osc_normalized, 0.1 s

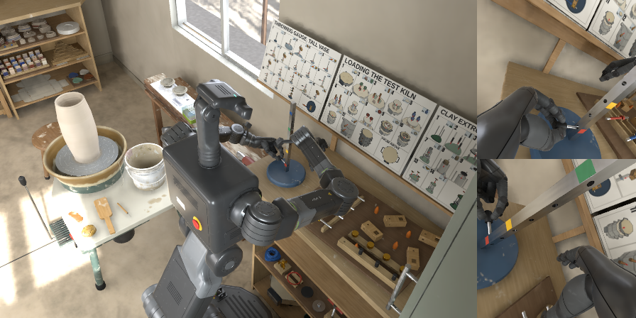R 546 80 148, 21 -26 -94, 81 58 2, 96, tips 15 -12 123, 21 106 124, 4 106 125, -13 107 122, -28 104 102. L 501 249 63, 3 -91 -41, -100 -3 0, 5, tips 15 -37 124, 23 -56 125, 6 -58 125, -10 -43 56, -22 -42 51. Base. Camera -471 -775 1315, 44 60 -67, 81 -59 0

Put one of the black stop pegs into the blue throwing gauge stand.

[0.000, 0.000, 0.000, 0.000, 0.000, 0.000, -1.00, 0.000, 0.000, 0.000, 0.000, 0.000, 0.000, 0.000, 0.000, 0.000, 0.000, 0.000, 0.000, 0.000, 0.000, 0.000, 0.001, -0.009, 0.001, 0.000, 0.000, 0.000, 1.00, 0.000, 0.000, 0.000, 0.000, 0.000, 0.000, 0.000, 0.000, 0.000, 0.000, 0.000, 0.000, 0.000, 0.000, 0.000, 0.000, 0.000, 0.000]
